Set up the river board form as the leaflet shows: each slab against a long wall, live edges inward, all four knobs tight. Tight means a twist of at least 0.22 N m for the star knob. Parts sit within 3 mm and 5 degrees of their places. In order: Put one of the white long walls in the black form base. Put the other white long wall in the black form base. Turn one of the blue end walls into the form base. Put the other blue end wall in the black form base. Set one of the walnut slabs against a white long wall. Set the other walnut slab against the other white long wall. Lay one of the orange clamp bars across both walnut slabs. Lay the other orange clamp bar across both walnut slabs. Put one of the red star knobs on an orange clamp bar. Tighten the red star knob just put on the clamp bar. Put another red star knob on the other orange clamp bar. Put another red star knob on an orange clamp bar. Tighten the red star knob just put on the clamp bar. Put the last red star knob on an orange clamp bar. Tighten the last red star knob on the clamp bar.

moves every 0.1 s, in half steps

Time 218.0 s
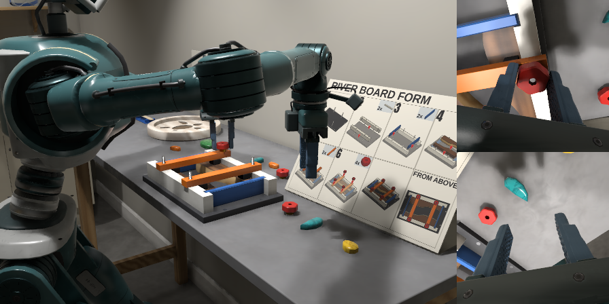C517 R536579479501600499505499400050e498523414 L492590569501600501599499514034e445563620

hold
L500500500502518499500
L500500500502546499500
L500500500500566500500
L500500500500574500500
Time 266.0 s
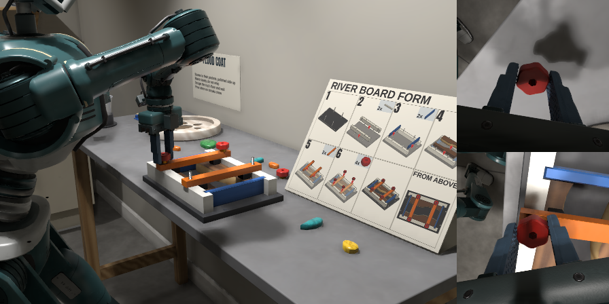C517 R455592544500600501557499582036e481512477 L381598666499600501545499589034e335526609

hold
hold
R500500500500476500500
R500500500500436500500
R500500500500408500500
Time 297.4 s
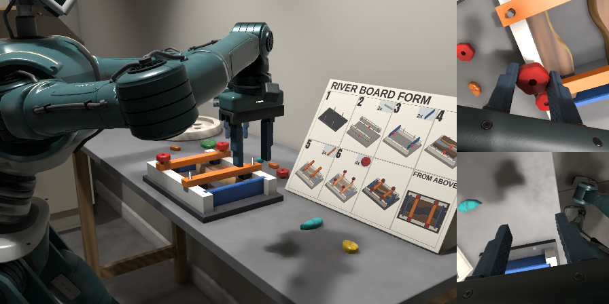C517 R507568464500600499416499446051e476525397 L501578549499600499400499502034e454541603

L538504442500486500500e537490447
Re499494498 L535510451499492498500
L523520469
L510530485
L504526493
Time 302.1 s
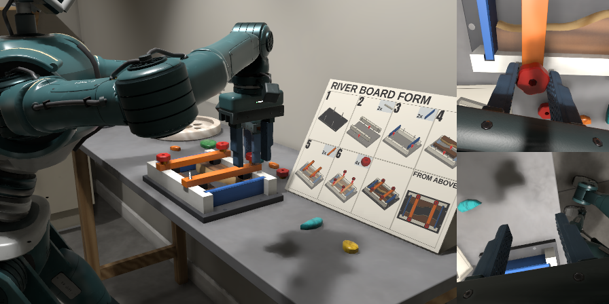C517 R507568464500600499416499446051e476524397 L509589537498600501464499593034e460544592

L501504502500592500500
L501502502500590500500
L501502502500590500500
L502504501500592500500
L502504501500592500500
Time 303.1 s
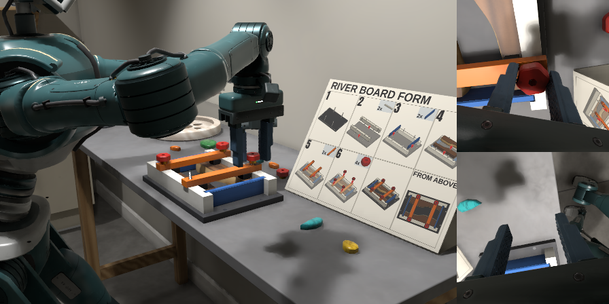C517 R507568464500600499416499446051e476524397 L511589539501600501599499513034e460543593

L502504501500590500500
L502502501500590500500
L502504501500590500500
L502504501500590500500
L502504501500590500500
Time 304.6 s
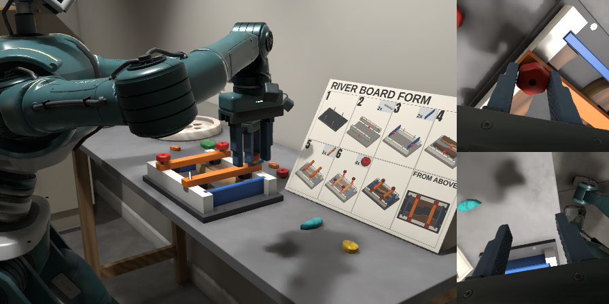C517 R507568464500600499416499446051e476524397 L512589536500600498451499413034e460542592

L500500500500500500500
hold
hold
hold
L502500499500500500514
L502500499500500500512
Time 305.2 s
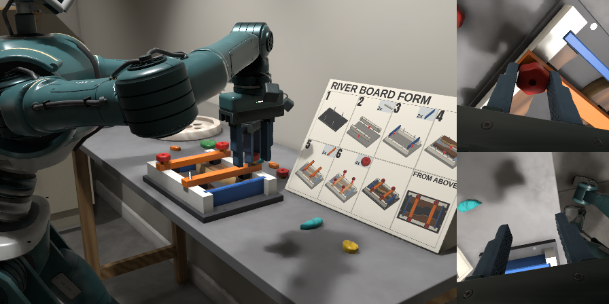C517 R507568464500600499416499446051e476524397 L512589536500600498450499413038e460542592

hold
hold
L500500500500496500500
L500502500500464500500
L502504499500424500500
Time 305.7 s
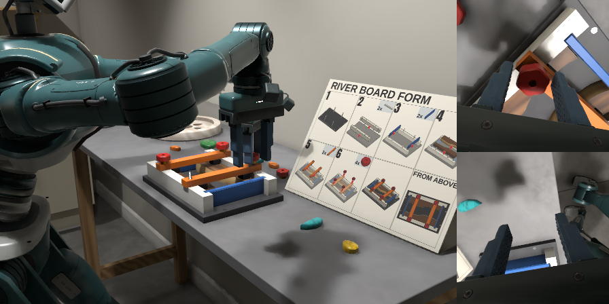C517 R507568464500600499416499446051e476524397 L512589536501600498461499408046e460543592

L502502499500404500500
L500502500500400500500
L500500500500400500500e500502500
L500500500500398500500
L500500500502398499500
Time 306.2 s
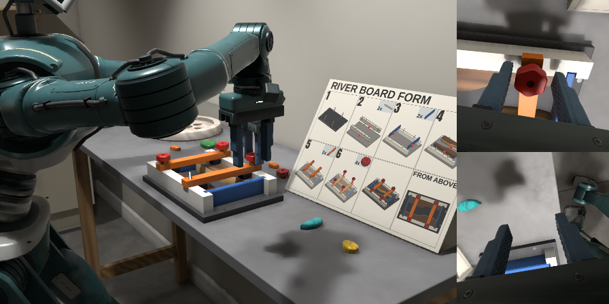C517 R507568464500600499416499446051e476525397 L513590538502600499551499414046e460544592

L498500501500400500500
L498500501500400500500
L499500502500398500500e500502500
L500500500500400500500
L500500500500400500500
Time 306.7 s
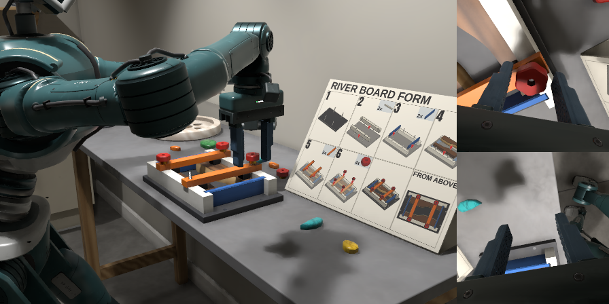C517 R507568464500600499416499446051e476524397 L512590539501600501600499493046e460546592

L500502500501398502500
L500500500500398500500
L500500500500400500500e500504500
L500500500500400500500
L501498502500398500500
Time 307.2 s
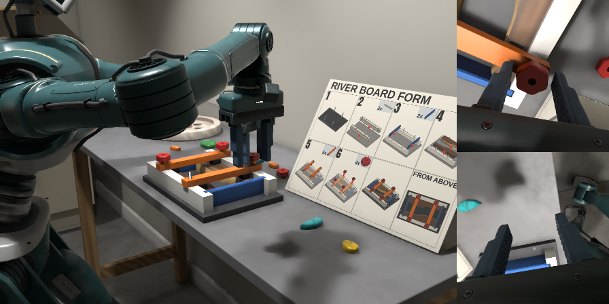C517 R507568464500600499416499446051e476525397 L510590539500600502570499572046e460548591

L498500501500398500500
L500500500500400500500
L500500500500400500500e499506498
L500500500500398500500
L500500500500398500500
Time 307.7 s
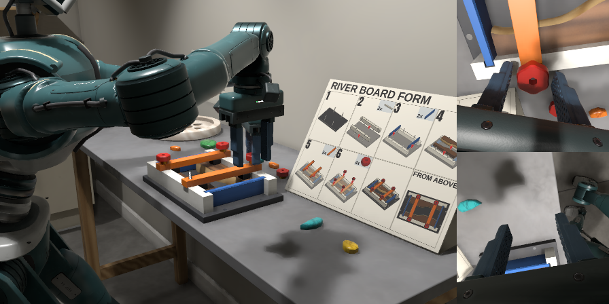C517 R507568464500600499416499446051e476525397 L509590538498600501471499596046e460551590

L500500500500400500500e499492504
L500500500500400500500
L500500500500398500500e499498502
L500502500500398500500
L500500500500400500500
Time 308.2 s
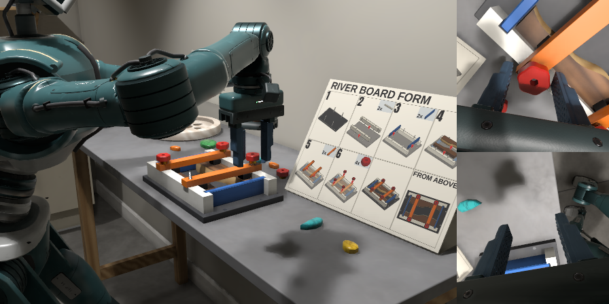C517 R507568464500600499416499446051e476525397 L510590536498600499408499540046e460551590

L498500499500402500500
L500500500500434500500
L500500500500474500500
L500500500
L500500500500500500496
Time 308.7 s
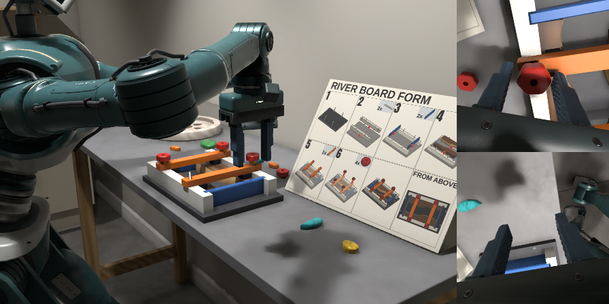C517 R507568464500600499416499446051e476525397 L511590536499600498402499482046e460553590

hold
L500500500500502500496
hold
L500500500499500498496
hold
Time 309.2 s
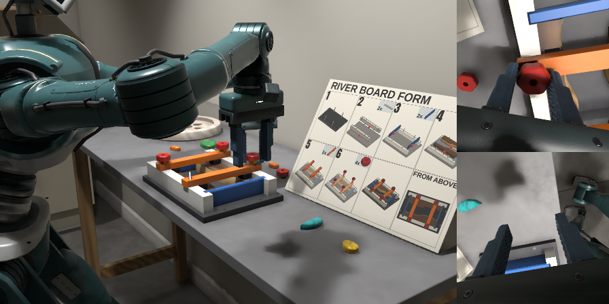C517 R507568464500600499416499446051e476525397 L510590536499600498402499483034e460553590

L502500499500500500496
hold
L502500499500500500496
L502500499500500500505
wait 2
L502500499500542500500
L502502499500586500500
L502502499500602500500e501484504
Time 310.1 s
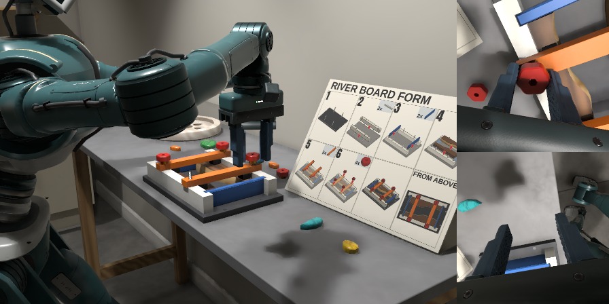C517 R507568464500600499416499446051e476525397 L510590536499600499401499514033e460553590

L500502500500602500500
L500502500500602500500
L500500500500602500500
L500500500500602500500
L500500500500600500500e501486504
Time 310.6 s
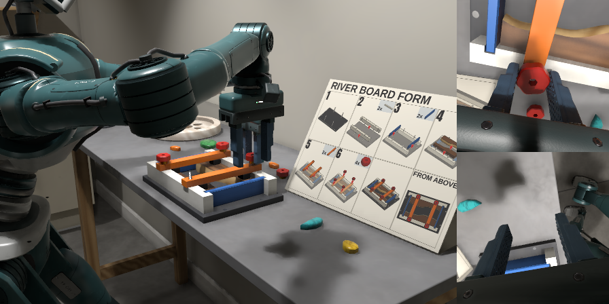C517 R507568464500600499416499446051e476524397 L509590537498600500455499589033e460550591

L500500500500600500500
L500500500500602500500
L500500500500602500500
L500500500500602500500
L500500500500600500500e501488502
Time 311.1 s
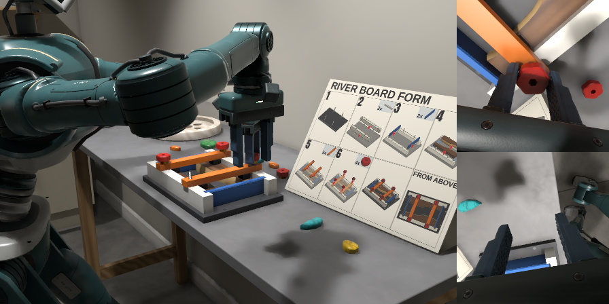C517 R507568464500600499416499446051e476524397 L510590539499600501548499588033e460547592

L500500500500600500500
L500500500500602500500
L500500500500602500500
L500500500500602500500
L501500502500602500500e499488504
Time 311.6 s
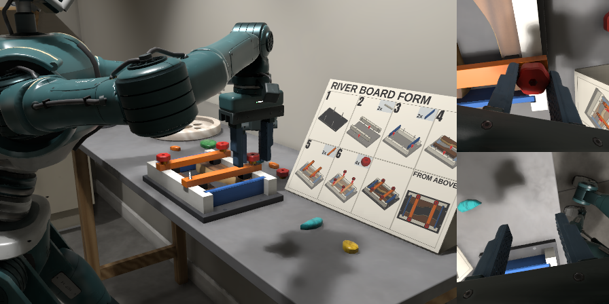C517 R507568464500600499416499446051e476524397 L511590539501600502599499511033e460545592

L501500502500602500500
L502500501500600500500
L502500501500600500500
L502500501500602500500
L502500501500602500500
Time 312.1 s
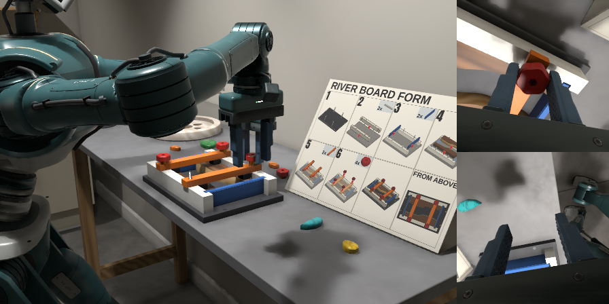C517 R507568464500600499416499446051e476524397 L512590538501600500565499424033e460544592

L502500501500600500500e501490502
L502500501500600500500
L502500501500600500500
L502500501500602500500
L502500501500596500500
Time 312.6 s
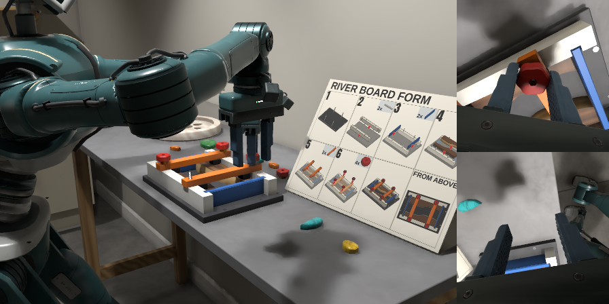C517 R507568464500600499416499446051e476525397 L512590537501600499475499403033e460542593

L502500501500558500500
L502500501500520500500
hold
hold
L502500501500498500515
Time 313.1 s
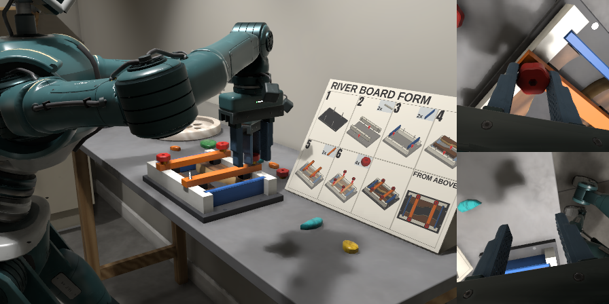C517 R507568464500600499416499446051e476525397 L512590536501600499450499413033e460542593

L502500501500498500513
L502500499
hold
L499500498500492500500
L500500500500458500500e499496502
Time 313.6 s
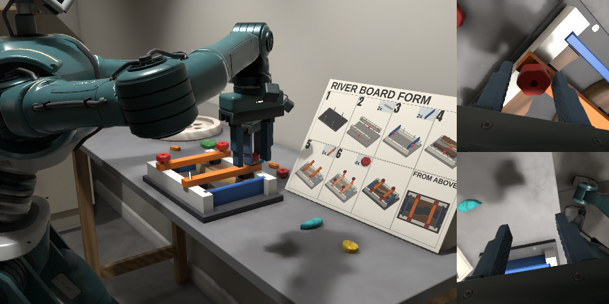C517 R507568464500600499416499446051e476525397 L512590536501600499453499412046e460542592

L500500500500420500500
L500500500500402500500
L500500500500398500500
L500500500500398500500e497502503
L500500500500400500500
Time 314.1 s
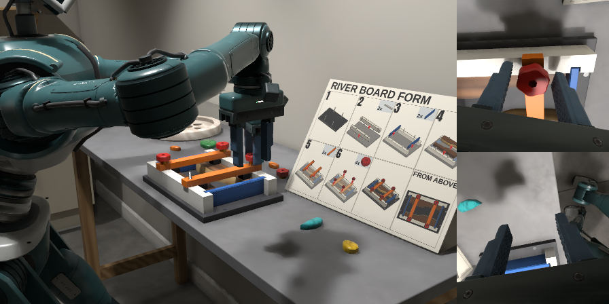C517 R507568464500600499416499445051e476524397 L513590538502600500538499407046e460543592

L500500500500400500500
L500500500500398500500
L500500500500398500500e500502500
L500500500500400500500
L500500500500400500500
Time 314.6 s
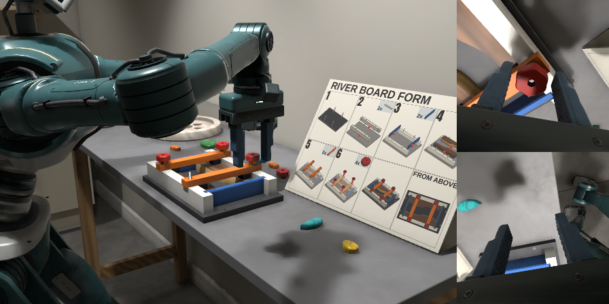C517 R507568464500600499416499446051e476524397 L512590539501600501595499469046e460544592

L500500500500398500500
L500500500500398500500
L499500498500400500500e500502500
L499500498500400500500
L500500500500398500500
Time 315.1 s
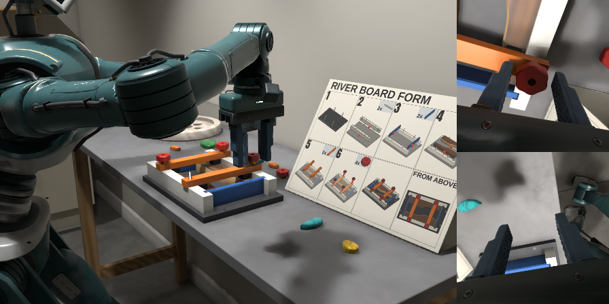C517 R507568464500600499416499446051e476525397 L511590539500600502580499560046e460546592

L498500501500398500500
L500500500500400500500
L499500498500400500500e499502498
L500502500500398500500
L500500500500398500500
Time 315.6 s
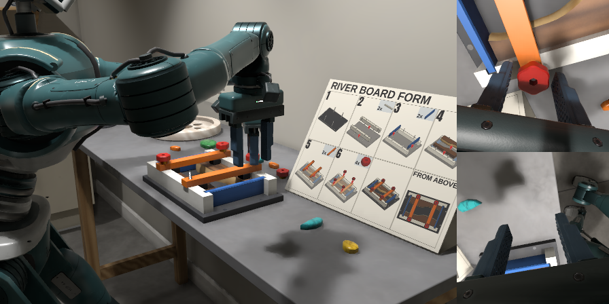C517 R507568464500600499416499445051e476524397 L509590538499600501486499599046e460548591

L500500500498400501500
L500498500498400501500
L501500502500398500500e499506498
L502500501500398500500
L500500500500400500500
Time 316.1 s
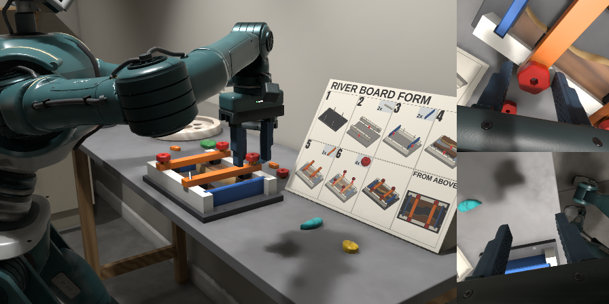C517 R507568464500600499416499446051e476524397 L510590536499600499416499554046e460551591

L500500500500400500500
L500500500500406500500e501506498
L500500500500442500500
L500498500500480500500
hold
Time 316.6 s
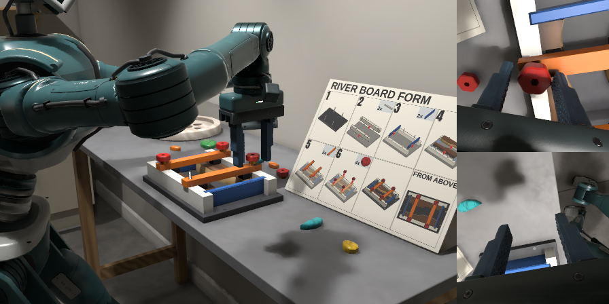C517 R507568464500600499416499446051e476525397 L511590536499600498402499482046e460552590

L500500500500500500496
hold
L500502500500500500496
hold
L500500500500500500496
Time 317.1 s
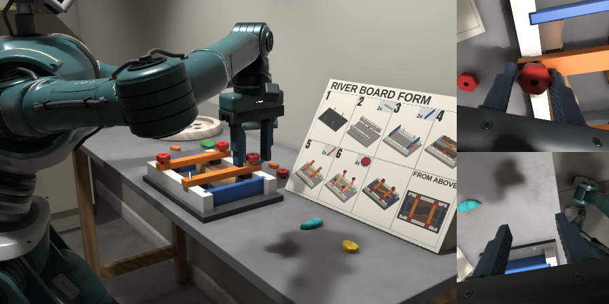C517 R507568464500600499416499446051e476524397 L511590536499600498402499482039e460553590

hold
L502500499500500500496
hold
L502500501500500500496
hold
L502500501500500500496
L502500501500500500505
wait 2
L502500501500544500500
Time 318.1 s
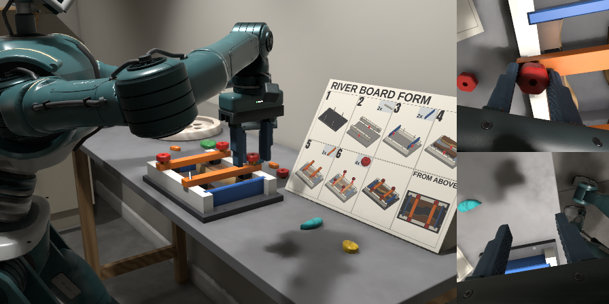C517 R507568464500600499416499446051e476524397 L510590536499600498402499482034e460553590

L502500501500586500500
L502500499500600500500
L502500499500602500500
L502500499500602500500e501484504
L502500499500602500500
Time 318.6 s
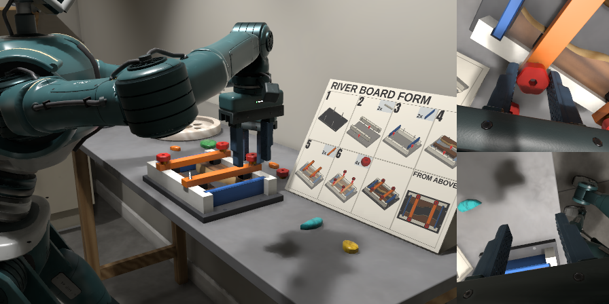C517 R507568464500600499416499446051e476524397 L509590537498600500425499566034e460550591

L502500501500602500500
L502500501500602500500
L502500499500602500500
L502500499500602500500e501486504
L502500499500602500500
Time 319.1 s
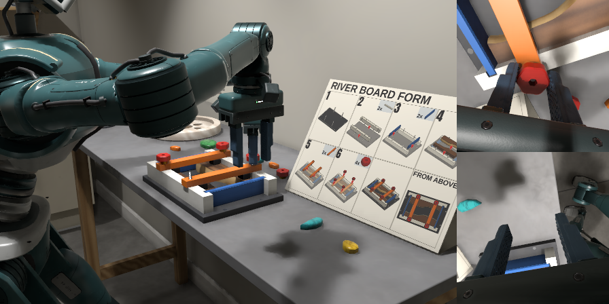C517 R507568464500600499416499446051e476525397 L509590538498600501501499600034e460547591

L502500501500602500500
L502500501500602500500
L502500501500602500500
L502500499500600500500e501488502
L502500501500600500500
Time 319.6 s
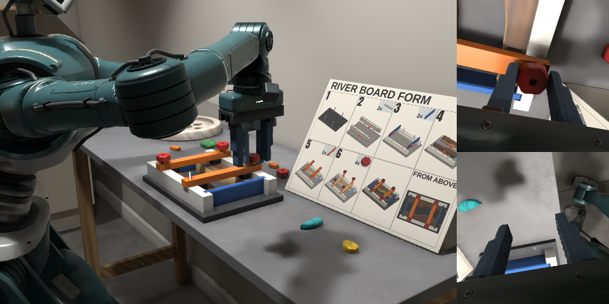C517 R507568464500600499416499446051e476525397 L510590539500600502583499555034e460545592

L502500501500602500500
L502500501500602500500
L502500501500602500500
L502500501500602500500e501490502
L502500501500602500500
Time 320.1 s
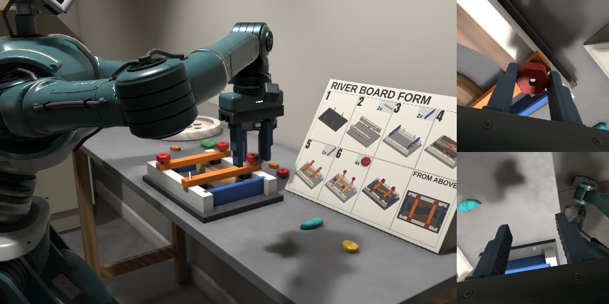C517 R507568464500600499416499446051e476525397 L512590539502600501589499454034e460544592

L502500501500600500500
L502500501500600500500
L502500501500602500500e499490502
L502500501500602500500
L502500501500602500500
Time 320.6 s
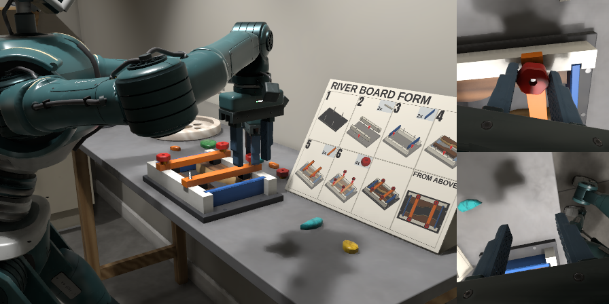C517 R507568464500600499416499445051e476524397 L512590537502600499513499401034e460542593

L502500501500602500500
L502500501500594500500
L502500501500558500500
L502498501500520500500
hold
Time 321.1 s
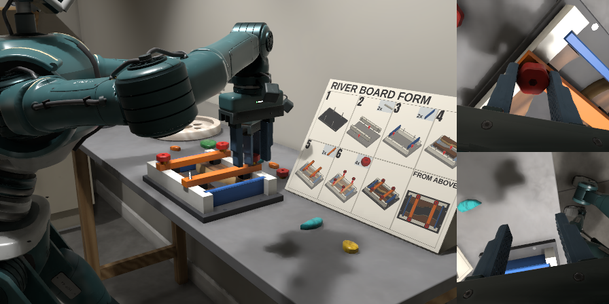C517 R507568464500600499416499446051e476524397 L512590536501600498451499413034e460542593

hold
L502498501500500500514
L502498501500500500512
L500500500
hold
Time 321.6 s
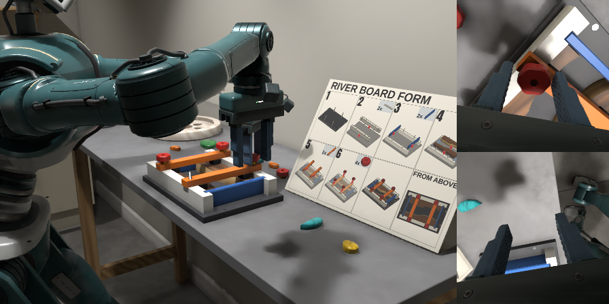C517 R507568464500600499416499446051e476524397 L512590536501600498451499413046e460542593

L500500500500476500500
L500500500500436500500e500498500
L500500500500408500500
L502500499500400500500
L502502499500398500500
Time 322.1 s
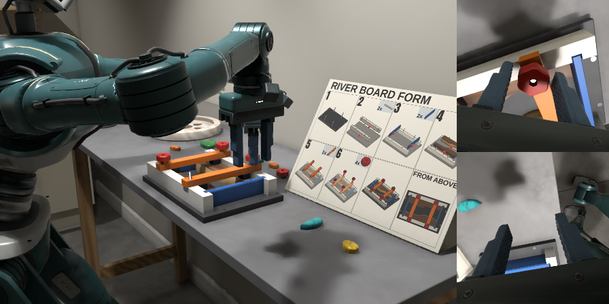C517 R507568464500600499416499446051e476524397 L513590537501600499500499400046e460543592

L500500500500398500500e500500500
L498500501500400500500
L500500500500400500500
L500502500500398500500
L500500500500398500500e502500499
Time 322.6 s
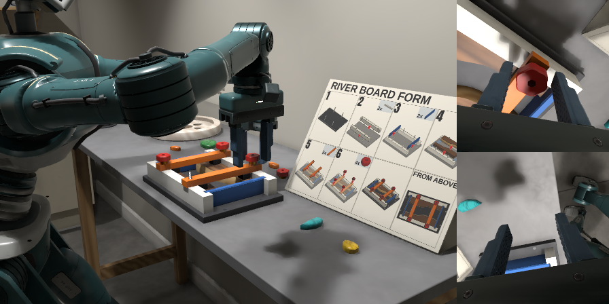C517 R507568464500600499416499446051e476524397 L512590539502600500582499443046e460544592

L499500498500400500500
L500500500500400500500
L500500500501398502500
L500500500501398502500
L500500500500400500500
